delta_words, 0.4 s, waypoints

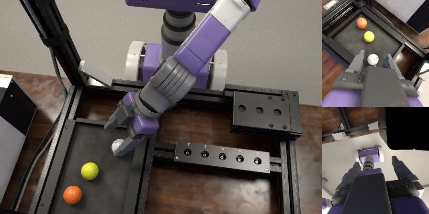R -159 433 531, 0 100 0, -99 0 14, 94. L -117 635 237, -60 75 -27, -39 2 92, 63. Camera 701, -1 89 45, 100 1 0

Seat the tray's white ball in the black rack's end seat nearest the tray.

R right 0 L down 55 near 1
